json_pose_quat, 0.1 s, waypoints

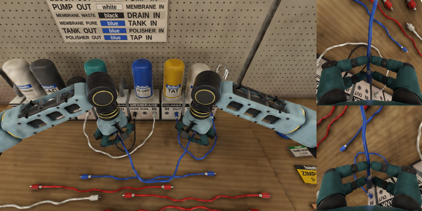R 420 -122 123, 1 -1 -100, 62 79 0, 1, tips 19 -8 109, 19 9 109, -19 14 108, -19 -13 108. L 416 139 124, 2 2 -100, -62 79 0, 2, tips 19 8 109, 19 -9 109, -19 -13 108, -19 13 108. Base. Head 0 45. Camera 135 -3 569, 71 0 -71, 0 -100 0
{"right": {"position": [0.420, -0.122, 0.123], "rotation": [0.008, 0.328, 0.945, -0.002], "gripper": 0.001, "thumb": [0.019, -0.008, 0.109], "index": [0.019, 0.009, 0.109], "middle": [-0.019, 0.014, 0.108], "ring": [-0.019, -0.013, 0.108]}, "left": {"position": [0.416, 0.139, 0.124], "rotation": [0.010, -0.327, 0.945, 0.005], "gripper": 0.002, "thumb": [0.019, 0.008, 0.109], "index": [0.019, -0.009, 0.109], "middle": [-0.019, -0.013, 0.108], "ring": [-0.019, 0.013, 0.108]}, "base": [0.000, 0.000, 0.000], "head": [-0.001, 0.785]}

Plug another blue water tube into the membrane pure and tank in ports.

{"right": {"position": [0.421, -0.122, 0.123], "rotation": [0.006, 0.333, 0.943, 0.000], "gripper": 0.000, "thumb": [0.019, -0.006, 0.108], "index": [0.019, 0.006, 0.107], "middle": [-0.019, 0.011, 0.107], "ring": [-0.019, -0.010, 0.107]}, "left": {"position": [0.417, 0.139, 0.123], "rotation": [0.010, -0.328, 0.945, 0.005], "gripper": 0.000, "thumb": [0.019, 0.007, 0.108], "index": [0.019, -0.005, 0.106], "middle": [-0.019, -0.011, 0.107], "ring": [-0.019, 0.009, 0.107]}, "base": [-0.001, -0.036, 0.000], "head": [0.000, 0.782]}
